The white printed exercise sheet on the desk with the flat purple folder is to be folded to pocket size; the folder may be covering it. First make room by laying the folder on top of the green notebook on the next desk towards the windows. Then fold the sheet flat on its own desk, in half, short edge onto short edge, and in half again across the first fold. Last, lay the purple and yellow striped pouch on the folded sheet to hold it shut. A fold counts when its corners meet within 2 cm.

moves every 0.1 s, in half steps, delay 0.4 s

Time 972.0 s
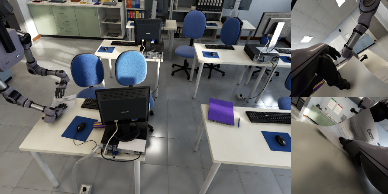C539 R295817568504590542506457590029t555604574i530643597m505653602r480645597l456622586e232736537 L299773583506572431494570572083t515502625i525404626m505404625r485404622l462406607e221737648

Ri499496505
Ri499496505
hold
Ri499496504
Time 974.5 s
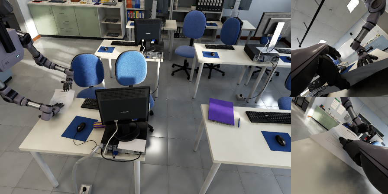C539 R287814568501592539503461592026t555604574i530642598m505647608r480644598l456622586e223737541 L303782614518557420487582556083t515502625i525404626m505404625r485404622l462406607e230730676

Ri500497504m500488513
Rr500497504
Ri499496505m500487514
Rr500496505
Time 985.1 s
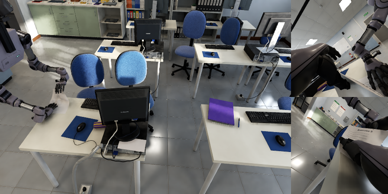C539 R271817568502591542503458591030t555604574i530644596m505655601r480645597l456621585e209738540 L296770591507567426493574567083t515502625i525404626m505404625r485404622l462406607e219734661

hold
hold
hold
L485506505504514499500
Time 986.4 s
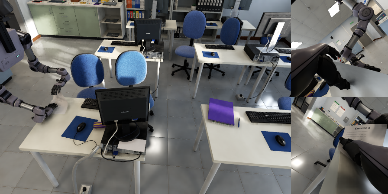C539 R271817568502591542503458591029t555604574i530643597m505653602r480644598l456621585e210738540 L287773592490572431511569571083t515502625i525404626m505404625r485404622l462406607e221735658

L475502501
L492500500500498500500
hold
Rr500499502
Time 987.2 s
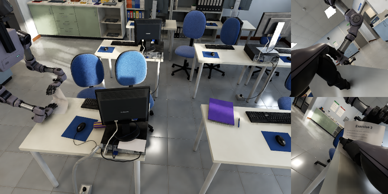C539 R271817568502591542503458591029t555604574i530643597m505654602r480644598l456621585e210738540 L275774594488573433514568572083t515502625i525404626m505404625r485404622l462406607e213733660

L527490490498502500500
L543484483498504502500
L549482476496504501500
Rm500497504r500498501 L538488468496504501500
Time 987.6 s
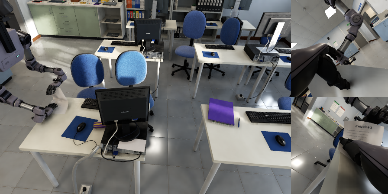C539 R271817568502591542503458591029t555604574i530643597m505653602r480645598l456621585e209738540 L275774594488573433514568572083t515502625i525404626m505404625r485404622l462406607e213733660

L520496457500506502500
L503506451502506500500
Ri499496504 L488516452502504498500
L482524455502504498500
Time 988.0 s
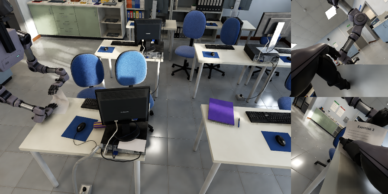C539 R271817568502591542503458591029t555604574i530643597m505653602r480645598l456621585e209738540 L283771591486572432515570570083t515502625i525404626m505404625r485404622l462406607e220736656

L481530459504502499500
L482532461
L485532468
Rr500499501 L489526477
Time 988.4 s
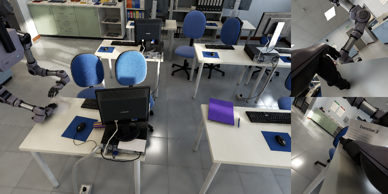C539 R271817568502591542503458591029t555604574i530643597m505653602r480644597l456621585e210738540 L285772581483572433518570570083t515502625i525404626m505404625r485404622l462406607e223738643

L494514488
Rm500497504r500500501
hold
hold
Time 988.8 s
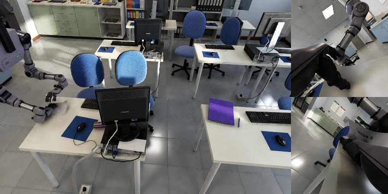C539 R271817568502591542503458591029t555604574i530643597m505653602r480644597l456621585e210738540 L281779573482573434518568571083t515502625i525404626m505404625r485404622l462406607e222737633

hold
L515500497500494500500
L530500493500490500500
L537500490500488500500
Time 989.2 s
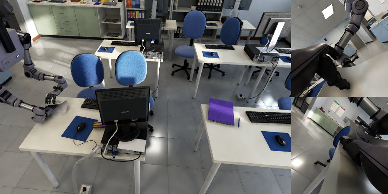C539 R271817568502591542503458591029t555604574i530643597m505654602r480645597l456621585e210738540 L280781571483573434518568571083t515502625i525404626m505404625r485404622l462406607e221737631

Ri499496505 L537502490500486500500
L535508492500484500500
L535512492498484500500
L533516491498486500500
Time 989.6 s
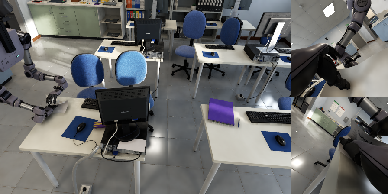C539 R271817568502591542503458591029t555604574i530643597m505654602r480645598l456621585e210738540 L284781570485573433516568571083t515502625i525404626m505404625r485404622l462406607e223738631

Rm500496503 L528518492498486500500
L518512494
hold
hold
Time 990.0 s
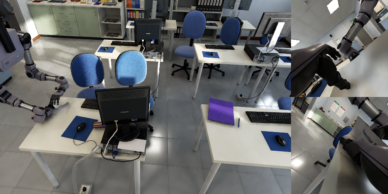C539 R271817568502591542503458591029t555604574i530643597m505654602r480645598l456621585e210738540 L291782569491573432509568572083t515502625i525404626m505404625r485404622l462406607e226738631

Ri499496504
Rm500497504
hold
hold
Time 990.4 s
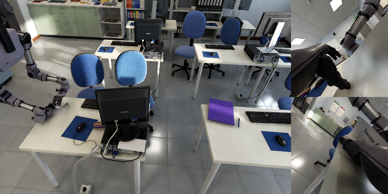C539 R271817568502591542503458591029t555604574i530643597m505653601r480645598l456621585e210738540 L296785567496572431504569572083t515502625i525404626m505404625r485404622l462406607e228738631

hold
hold
hold
Rm500497504
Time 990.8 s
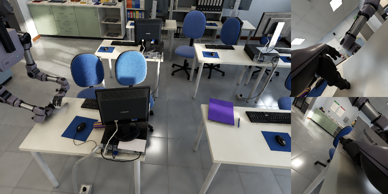C539 R271817568502591542503458591029t555604574i530643597m505653602r480645598l456621585e210738540 L296785567497572431504569572083t515502625i525404626m505404625r485404622l462406607e228738631

L500500500500498500500
L509510496498496500500
Rm500496504 L516520493498496500500
L520526492498496500500
L518526494498496500500
Rr500499500 L513524495498496500500
L511522498
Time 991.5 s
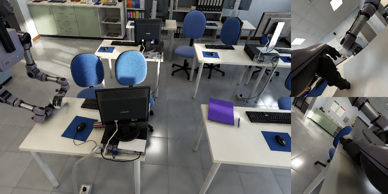C539 R271817568502591542503458591029t555604574i530643597m505654602r480645598l456621585e210738540 L296785567497572431503569572083t515502625i525404626m505404625r485404622l462406607e229738631

L504514499
Lt499503499
Rm500496505
Lt498506499
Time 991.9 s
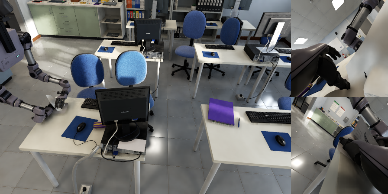C539 R271817568502591542503458591029t555604574i530643597m505654601r480645598l456621585e210738540 L301791565500571429501571571083t515502625i525404626m505404625r485404622l462406607e234738631

Lt498507499
Rm500495505 Lt497507499
R498502502i499497504 Lt497508498
R492494500494498501500r500500501 Lt497509498
R486486497491498502500
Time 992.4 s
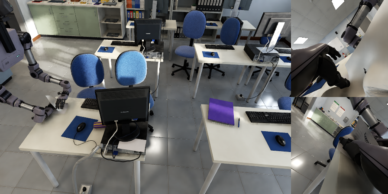C539 R271817568502591542503457590029t555604574i530643597m505654602r480644597l456621585e210738540 L301792565500571430500570571079t516498625i525404626m505404625r485404622l462406607e235738631

R488488483 Lt496510498
R491494467i499500500
R494496447i500502497m500500501 Lt497511498
R492498437i500503496m500502499r500500499 Lt497511498
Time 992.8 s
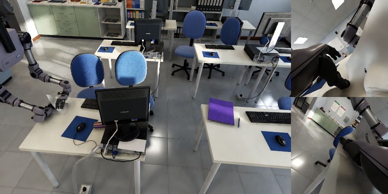C539 R270816568501591541503459591027t555604574i530641600m505652604r480644598l456621585e209737541 L301792565500571430500570571080t516499624i525404626m505404625r485404622l462406607e235738631

R493498433m500502497 Lt497511498
R493498433m500502497 Lt497512498
R498498430m500502497
R501498424m500503496
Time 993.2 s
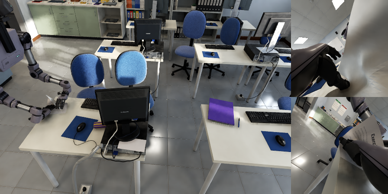C539 R268814560501592539503461592027t555604574i530641599m505651606r480644598l456621585e205738537 L301792565500571429500571571081t515500624i525404626m505404625r485404622l462406607e235738630

R506496421 Lt496513497
R509494424
R515486424
R524474432 Lt496514496
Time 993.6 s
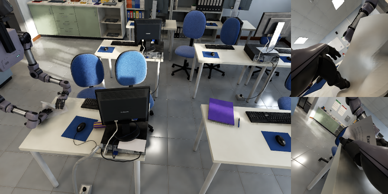C539 R267814544501592539503461592027t555604574i530643597m505650606r480644597l456621585e204738524 L301792565500571429500571571081t515500625i525404626m505404625r485404622l462406607e235738630

R539450447
R551434466
R537454484
R513484497 Lt496512497
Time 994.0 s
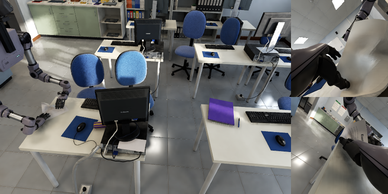C539 R270812528501592539503461592027t555604574i530643597m505650606r480644597l456621585e208736511 L301792565500571429500571571082t515501625i525404626m505404625r485404622l462406607e235738630

hold
Lt496511497
Lt497511497
Lt497510497
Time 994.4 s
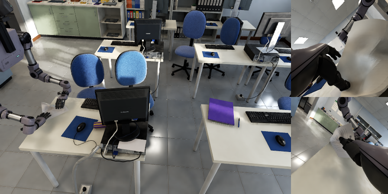C539 R278802521501592539503461592027t555604574i530643597m505650606r480644597l456621585e211735504 L301792565500571429500571571083t516502624i525404626m505404625r485404622l462406607e235738630

Lt497509497
hold
Lt497510498
hold
Lt498511498
hold
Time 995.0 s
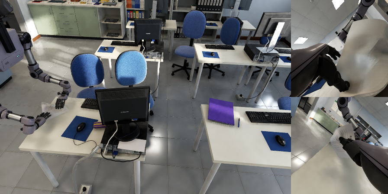C539 R278801521501592539503461592027t555604574i530643597m505650606r480644597l456621585e211735504 L301792565500571429500571571082t515501623i525404626m505404625r485404622l462406607e235738630

Lt498511497
hold
R500484500
R499454496498500500500
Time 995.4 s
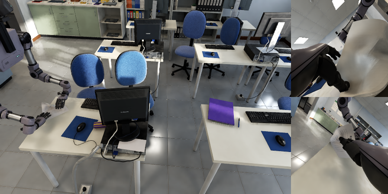C539 R278801521501592539503461592027t555604574i530643597m505650606r480644597l456621585e211735504 L301792565500571429500571571082t515501623i525404626m505404625r485404622l462406607e235738630

R495428493
R494420492
R495420495500502500500
R495420495
R495434495
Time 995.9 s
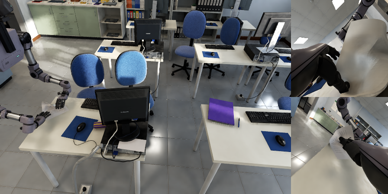C539 R278797521501592538503462592027t555604574i530643597m505650606r480644597l456621585e209734502 L301792565500571429500571571083t515502622i525404626m505404625r485404622l462406607e235738630

R497466497500500500500 Lt499510498
hold
hold
hold
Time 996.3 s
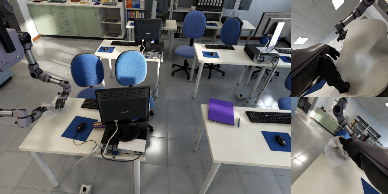C539 R277782520502593537504463593027t555604574i530643597m505650606r480644597l456621585e201730493 L301792565500571429500571571083t514502622i525404626m505404625r485404622l462406607e235738630

hold
Rt503498501i500499502 Lt499510498
Rt519481511i499491510m500497502r500498503l500500501
Rt522453530i497479519m500482513r501491509l501498504
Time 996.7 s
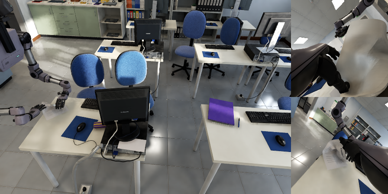C539 R277775519502593537504463593027t555604574i530643597m505650606r480644597l456621585e200728490 L301792565500571429500571571084t515503622i525404626m505404625r485404622l462406607e235738630

Rt500425544i497470522m500467517r503476519l502490511
Rt457410540i497472517m500464513r503471519l504484515
Rt445429521m500478505l504484513
Rt456461505m500488501r502484507
Rt479481497l501495503
